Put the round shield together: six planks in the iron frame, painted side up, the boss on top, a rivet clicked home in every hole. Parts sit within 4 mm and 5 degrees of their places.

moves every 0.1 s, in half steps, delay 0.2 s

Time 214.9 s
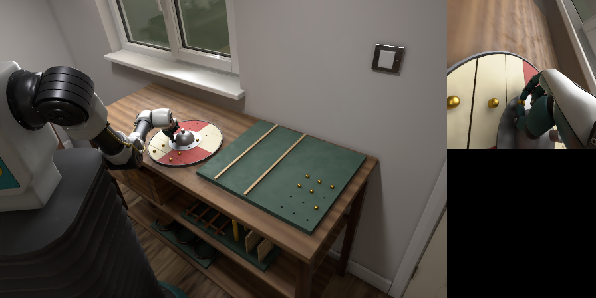C537 R422698537520597513466494594003t518534606i518558608m507545563r490543556l478542551e410635432

R499498498
R499490498
hold
hold
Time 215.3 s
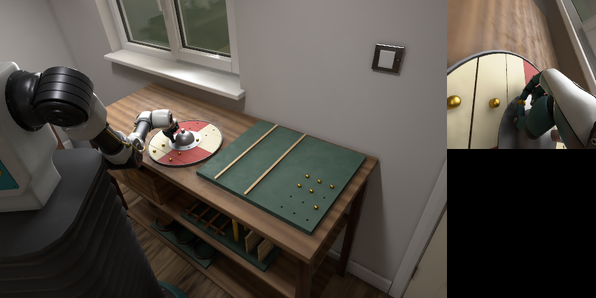C537 R422698537520597514466494594003t518534606i518558608m507545563r490543556l478542551e410635432

hold
Rt500503498i501496498
R497492499499500498500t500499500i500499500
R497488499t500497501i500502500
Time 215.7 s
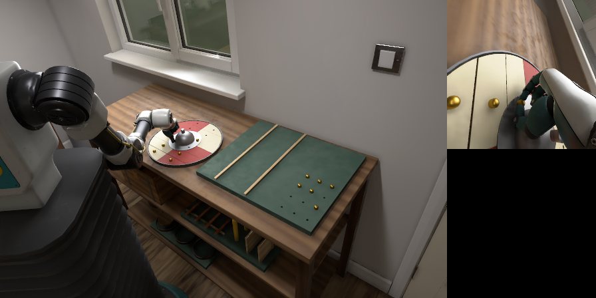C537 R422698537520597513466494594003t518534607i518558608m507545563r490543556l478542551e410635432

R497484499t500496500i499504499
R499476498t499495499i499507499m500499503r500499502l500499501
R500468496t499498499m500500506r500497503l501497503
R506464481m500499507r500498506l500499504
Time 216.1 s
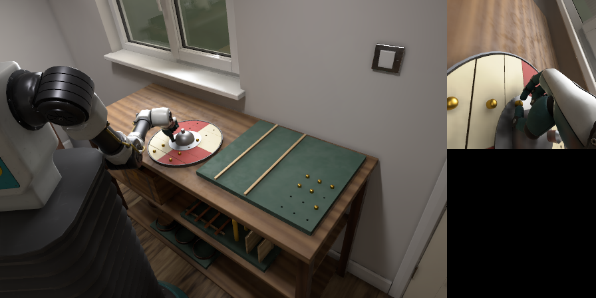C537 R422697537520597513466495594005t518531607i518559608m507545563r490543556l478542551e409635432

R514466463500502500500t500501500m500500506r500499504l500499503
R526472438m500500505r500500503l500501504
R537478421500504500500r500500502
R547486405500506500500r500500502
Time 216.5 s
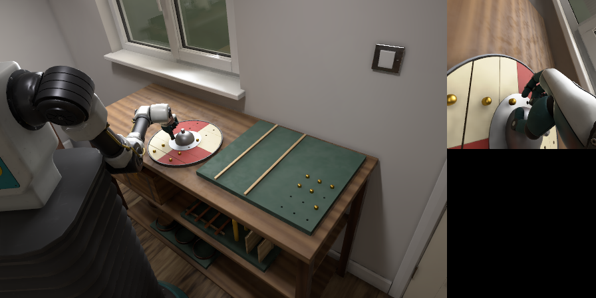C537 R423691534520597513467495594011t517529606i518565607m507543571r490540561l478540555e410637428

R554490397498510501500r500500502l500500501
R559494394498512501500r500500502
R562496395498516501500r500500502l501499502
R564498395500522500500
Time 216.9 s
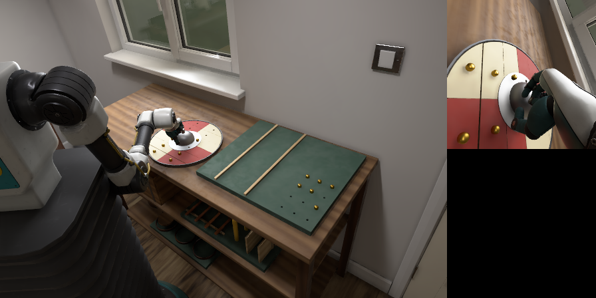C537 R430688520521597512469494595011t517529606i517565607m507544574r490540564l478541558e417644411

R566498399500528500500
R566498403500534500500
R567498410498538501500
R566498415498542501500
